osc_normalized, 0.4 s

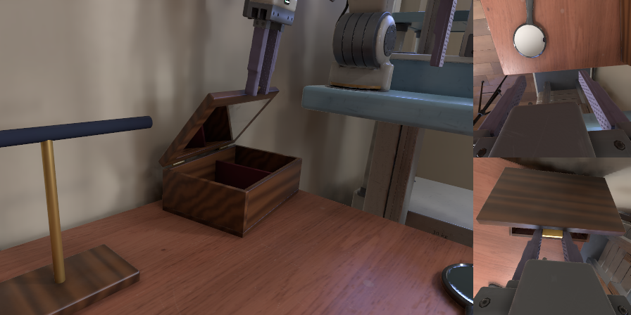R 586 -216 203, 2 -12 -99, -98 -20 0, 30. L 542 66 262, 0 0 -100, 0 -100 0, 80. Camera 1026 130 249, -73 -63 -28, -67 74 6

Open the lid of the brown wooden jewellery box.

[0.082, -0.405, 0.108, -0.232, -0.053, -0.007, 0.33, 0.000, 0.000, 0.000, 0.000, 0.000, 0.000, -1.00]
